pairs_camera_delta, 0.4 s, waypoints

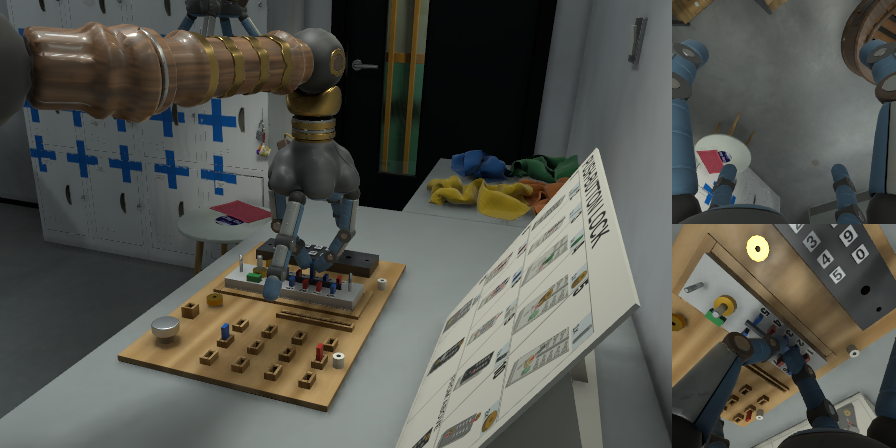R -35 52 840, -2 94 34, 94 13 -30, 3, tips 0 -10 179, 139 0 163, 0 12 179, -142 0 161. L -264 -355 1288, -3 94 34, -7 34 -94, 195, tips 0 110 179, 110 0 179, 0 -110 179, -110 0 179. Camera 402, 3 -94 -34

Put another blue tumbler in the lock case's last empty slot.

R: position x=-1 y=+3 z=-1 grip=-3 thumb thumb_x=+0 thumb_y=+1 thumb_z=+0 index index_x=+0 index_y=+0 index_z=+0 middle middle_x=+0 middle_y=-3 middle_z=-2 ring ring_x=+0 ring_y=+0 ring_z=+0 | L: position x=+0 y=+0 z=+0 rotation rx=+0.0 ry=+0.0 rz=+0.0
